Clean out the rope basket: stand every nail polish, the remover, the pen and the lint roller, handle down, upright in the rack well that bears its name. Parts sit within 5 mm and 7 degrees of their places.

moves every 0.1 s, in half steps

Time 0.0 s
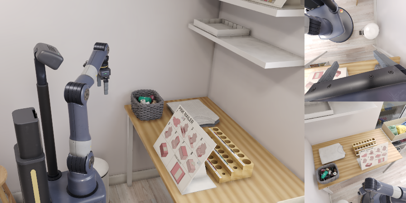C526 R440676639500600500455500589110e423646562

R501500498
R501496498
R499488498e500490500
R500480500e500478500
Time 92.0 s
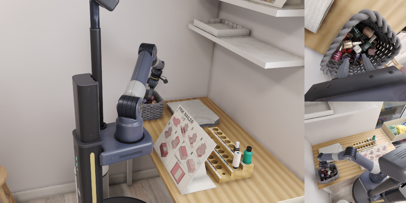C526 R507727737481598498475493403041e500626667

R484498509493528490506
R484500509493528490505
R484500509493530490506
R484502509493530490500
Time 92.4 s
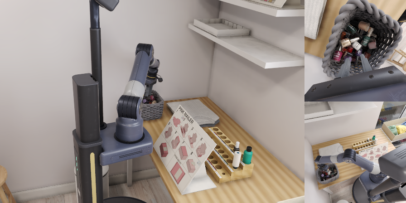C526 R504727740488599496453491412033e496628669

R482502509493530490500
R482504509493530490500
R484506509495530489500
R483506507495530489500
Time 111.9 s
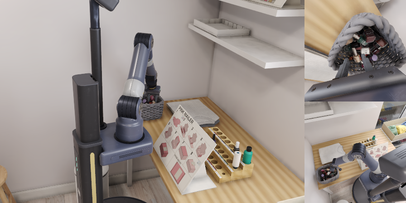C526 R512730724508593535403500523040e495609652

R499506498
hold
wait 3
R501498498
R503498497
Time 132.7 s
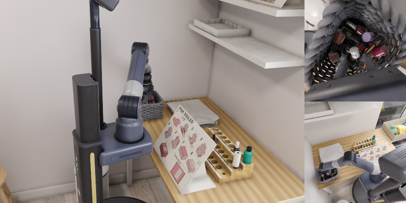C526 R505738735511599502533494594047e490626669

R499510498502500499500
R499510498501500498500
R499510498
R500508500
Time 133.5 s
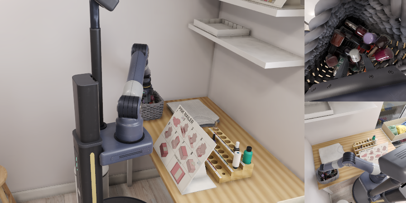C526 R505742736512599503533493594044e490628670

R502510499
R500510500
R500508500
R501510498
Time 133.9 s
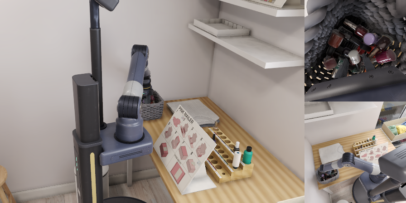C526 R505745736513599502533493594043e490630671

R501510498
R499496498
hold
hold
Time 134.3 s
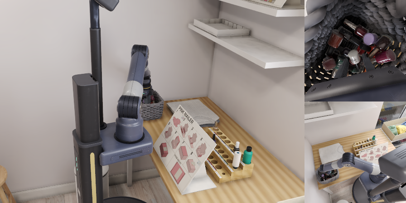C526 R505745736513599502533493594044e490630672

hold
hold
hold
hold
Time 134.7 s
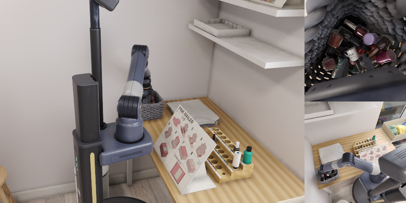C526 R505745736513599502533493594043e490630672

hold
hold
hold
hold
R499496496
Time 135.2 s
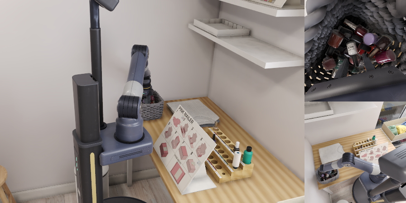C526 R505745736513599502533493594044e490630672

R499494496
R499488498
R501484496502502501496
R502484493507502509500
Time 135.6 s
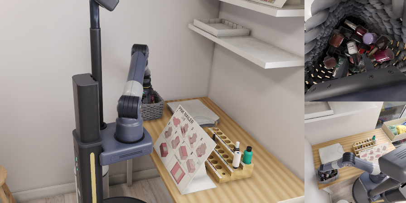C526 R505743736513599503533493594041e490629670

R504486491508500514495
R506490492511502516495
R506492492513502517497
R506494490510502514500
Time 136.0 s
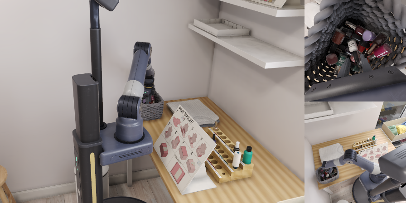C526 R506741734501599511535489593033e494624667

R502494493507502509500
R501496496504500505500
hold
hold
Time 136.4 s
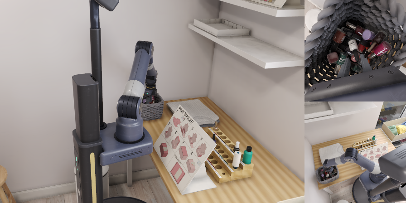C526 R506740734497599514536488592033e496623666

hold
R498500499499500498503
R498500501499500496500
R498502501496498495495
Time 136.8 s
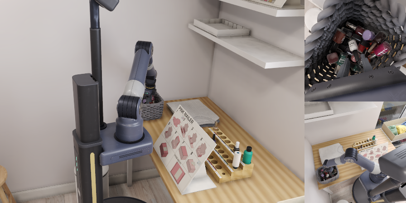C526 R506740734498599514536488592036e495623666

R499504502496496495500
R499506502498498494500
R500508500
R499508498500500500495
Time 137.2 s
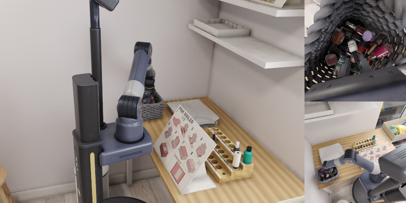C526 R506742734501599512534489593031e494625667

R499508498
R500508500
R500508500
R500508500
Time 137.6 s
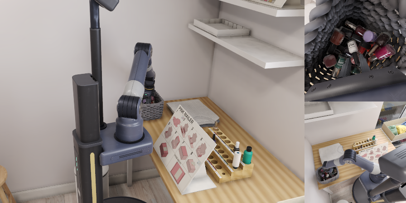C526 R506744735501599512534489593028e495626668

R499506498
R499502498
R499500498
hold
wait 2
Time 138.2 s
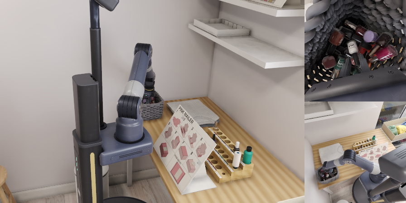C526 R506745735501599512534489593028e495627669

R499500498500500500496
hold
R499498498500500500496
hold
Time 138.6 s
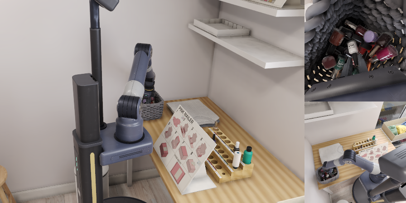C526 R506745735501599511534489593020e495627669

R499498498500500500496
hold
R499498498500500500496
hold
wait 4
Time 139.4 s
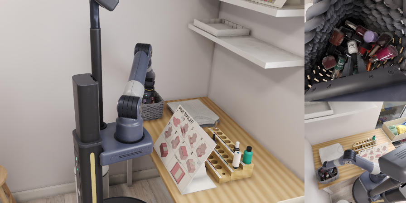C526 R506745735501599511534489593015e494627669

R501496498
R501492498
R499486498
R499478498
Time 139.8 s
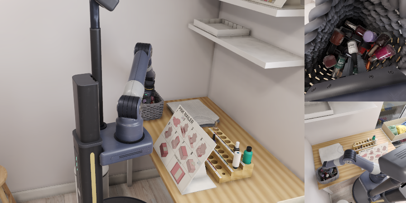C526 R506744735501599511534489593015e494626668

R499464498
R499452498
R499442498
R501436498
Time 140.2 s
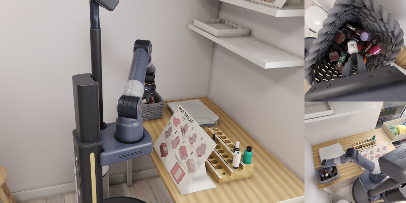C526 R506733735501599511534489593015e494621665

R509434493499502498500
R518436489498506499500
R529440479494512500500
R541442470492518500500
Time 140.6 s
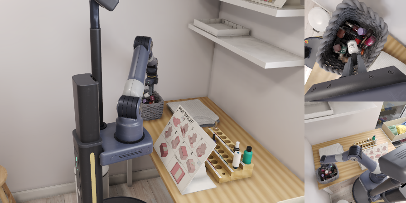C526 R511719732502600508540492591015e494614659

R553446458491522498500
R562448449489526497500
R565450442487528498500
R564452438487530498500
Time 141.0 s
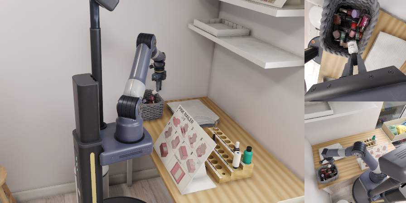C526 R524708721504600499558498582015e499609652

R565458436486532496500
R564464434484532496500
R560472435484532496500
R559480435484532496500
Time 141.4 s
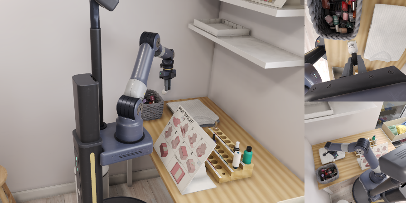C526 R538701707505599487576504565015e503605646

R556488434484532496500
R555496437482532497500
R551504438482532497500
R549512438482530497500
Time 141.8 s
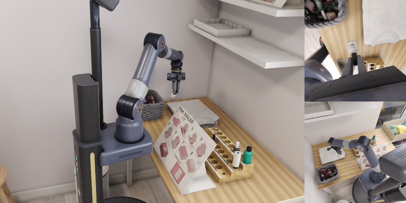C526 R550701693503596473590510544015e509606644

R547520439480530497500
R547526439480530497500
R545526439480528497500
R542526436480530497500
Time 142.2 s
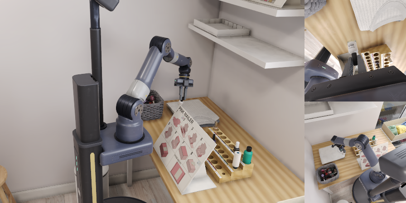C526 R560707680497591459597513520015e517611645

R542526434480530497500
R537524433480528497500
R535524432479528498500
R532524431479530498500
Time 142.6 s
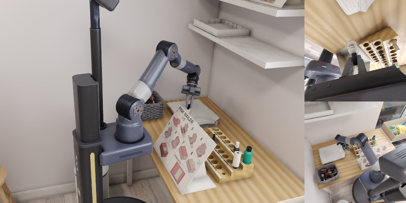C526 R568713666487584447599512496015e526616645

R530524431478528496500
R528522432478528496500
R525522428479528498500
R521520429479526498500
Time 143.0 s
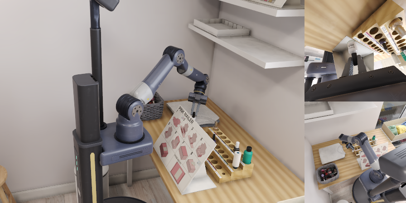C526 R574718651476575438596508473015e536623643

R519520434478524496500
R517522441480522497500
R511526451483518499500
R506530463487514499500
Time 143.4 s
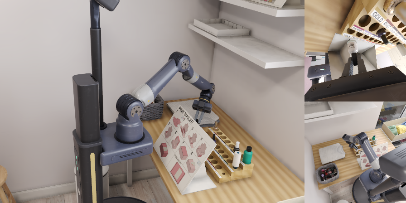C526 R578724639467566432591501458015e544630640

R504534478493508498500
R503536489
R499536496
R498532499500500500500
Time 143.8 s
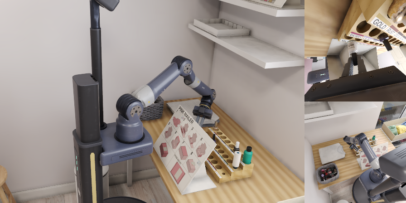C526 R578731637466565432589500455015e547636641

R498522501
R500512500
hold
hold
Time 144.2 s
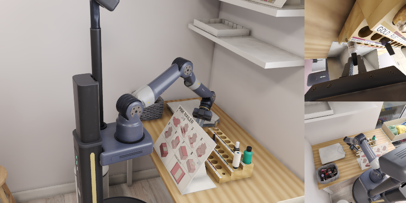C526 R578734637466565432589500455015e548638642

hold
R498500499
R499502498
R500504500501500502500
R500506500
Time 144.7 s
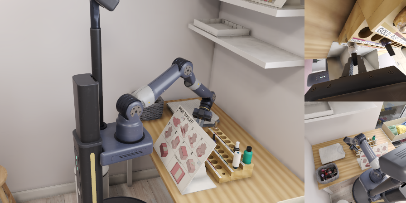C526 R578735637466565432589500455015e548639642

R500508500499500502500
R499508498
R499510498501500502500
R499510498
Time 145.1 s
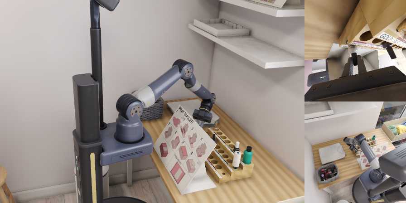C526 R578737638464564432589502455015e549641642

R499510498
R499508498
R499508498
R499510498
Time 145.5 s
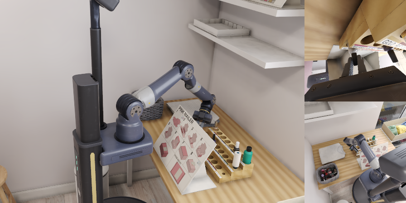C526 R579740638464564432589502455015e550643643

R498510499
R498510499
R499508498
R499508498
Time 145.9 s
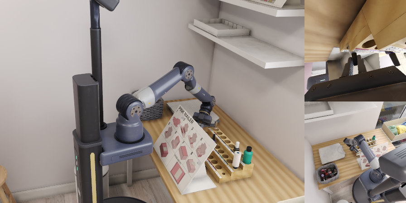C526 R578742638464564432589502455015e551645643

R499510498
R498498499
hold
hold
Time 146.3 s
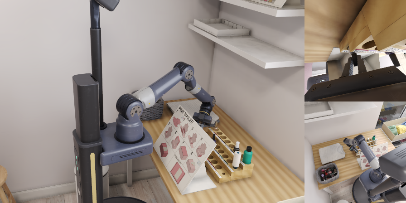C526 R578742638464564432589502455015e551645643

hold
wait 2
R499498498500500500515
R499498498500500500511
hold
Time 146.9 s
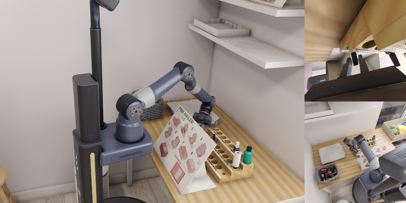C526 R578742638464564432589502455026e551645643

hold
hold
R500494500
R501488504
R502482508
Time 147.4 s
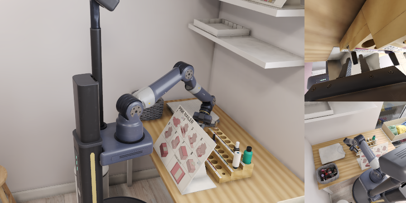C526 R579741638464564432589502455026e550644643

R505474509
R505462509
R505454509
R505450509
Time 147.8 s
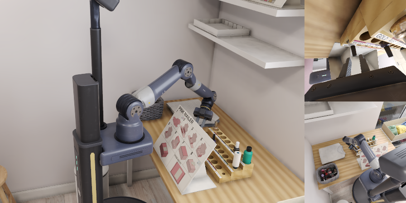C526 R580734641465564432589502455026e549641643

R504454507
R501464504
R500478500
hold
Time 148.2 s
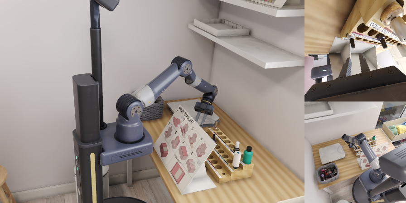C526 R580726642464564432589502455026e547637642

hold
hold
R499498502502498501500
R497498505504494505504
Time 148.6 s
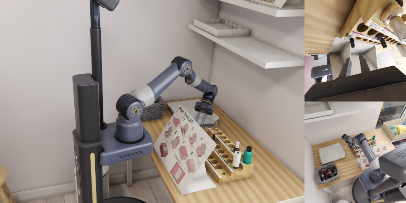C526 R581726642464564432590503456026e547637642

R495496512507488509500
R495494518510482514500
R492494523511478518500
R491494526514476521500
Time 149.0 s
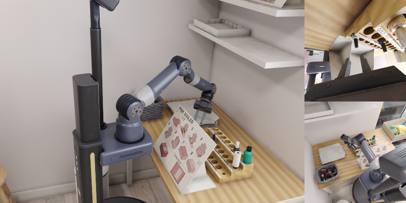C526 R580725646467565432594514468030e545637644

R489494526515474523500
R489494526514474521500
R489494528512474521500
R489492528512474521504
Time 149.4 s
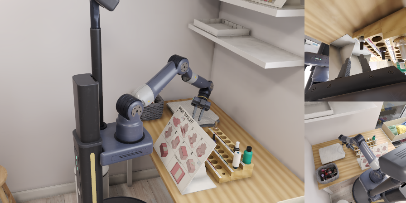C526 R577724653469567432594532489030e543636647

R489494528514474521500
R487492527514474521500
R486492525512474521500
R487492527512474521500
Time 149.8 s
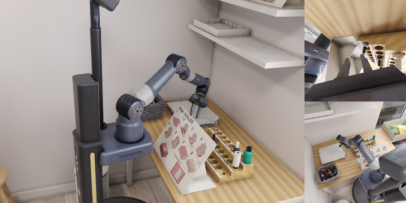C526 R575722659472568433587547512034e540636650

R487494527512474521500
R486494525512472521500
R484492525512472521500
R484492525510474520505
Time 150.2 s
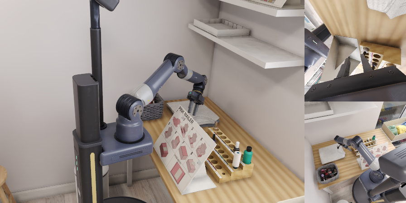C526 R572721665474570434574559534034e537635652

R484494525510474520500
R484494523512472521500
R484492523512472521500
R484492523510472522500
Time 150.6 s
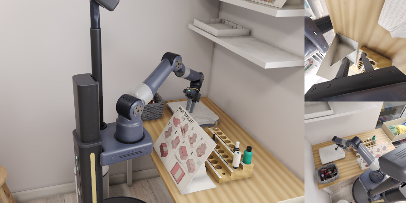C526 R569720671477572434554565553039e534635655

R484492523510472522500
R484492523510472520500
R482490524510472520500
R482492524510474520500
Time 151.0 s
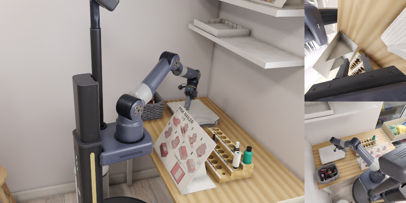C526 R565719677479573435530568567039e531635657

R482492524510472522500
R482492524510472520505
R481492522510472520500
R479492523510472520500
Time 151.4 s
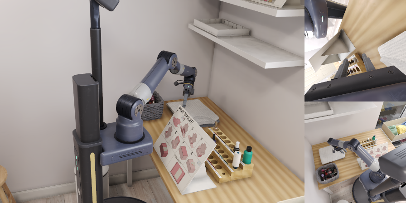C526 R561717683482575436504566575044e528634659

R481494520508472521500
R481494520508472521500
R479494521508470521500
R479494521508472521500
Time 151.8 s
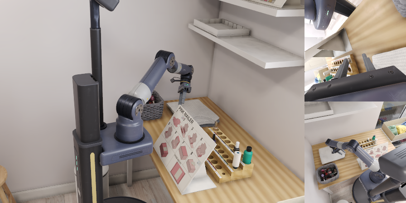C526 R557716688484576437477559577044e525634661

R479496521508472521500
R479498521508472521500
R478498519508470521500
R476496519508470521500
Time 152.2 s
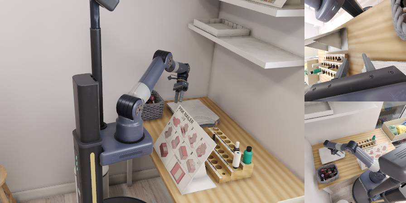C526 R553716693486577438451549572044e522635663

R476496519508472521500
R478498519508472521500
R478500519508470521500
R476500519508470521500
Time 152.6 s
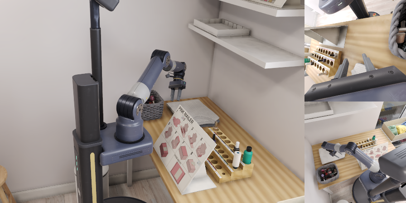C526 R548716698487578439429536561044e519635665

R476500517505472519500
R476500517505470519500
R476500517505470519500
R476500517505470519500
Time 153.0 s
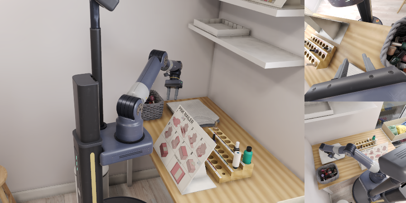C526 R542716702489579440413521544044e516636667

R474500518506470521500
R474500518506470521500
R473502516505470519500
R473502516505470519500
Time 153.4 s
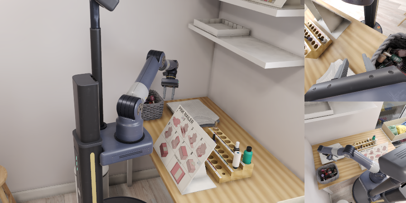C526 R537717707490580441403505523044e512637669

R475502515505472519500
R475502513506470521500
R475504513506470521500
R473504514505470519500
